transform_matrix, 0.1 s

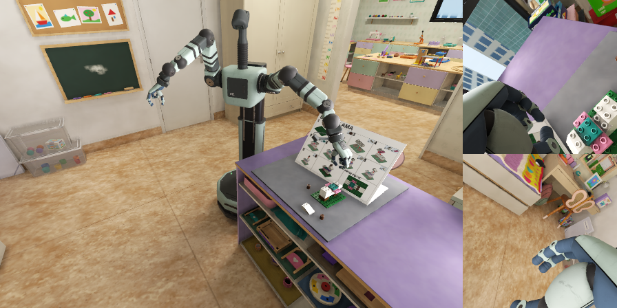R 523 -302 332, 0 0 -100, 50 -87 0, 47, tips 13 9 104, 20 69 105, 5 69 105, -8 34 55. L 457 668 168, 0 0 -100, -54 -84 0, 3, tips 15 -28 90, 15 -51 92, 6 -36 63, -8 -34 55. Base. Camera 1346 641 752, -73 -42 -55, -48 88 -3
right matrix: 0.868 0.496 -0.004 0.523 0.496 -0.868 -0.004 -0.302 -0.005 0.002 -1.000 0.332; gripper: 0.047; thumb: 0.013 0.009 0.104; index: 0.020 0.069 0.105; middle: 0.005 0.069 0.105; ring: -0.008 0.034 0.055
left matrix: 0.845 -0.535 0.001 0.457 -0.535 -0.845 -0.002 0.668 0.002 0.001 -1.000 0.168; gripper: 0.003; thumb: 0.015 -0.028 0.090; index: 0.015 -0.051 0.092; middle: 0.006 -0.036 0.063; ring: -0.008 -0.034 0.055
base: 0.000 0.000 0.000

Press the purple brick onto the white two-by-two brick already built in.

right matrix: 0.868 0.496 -0.004 0.523 0.496 -0.868 -0.004 -0.302 -0.005 0.001 -1.000 0.332
left matrix: 0.845 -0.535 -0.002 0.440 -0.535 -0.845 -0.004 0.660 0.001 0.004 -1.000 0.219; thumb: 0.015 -0.029 0.090; index: 0.015 -0.050 0.091
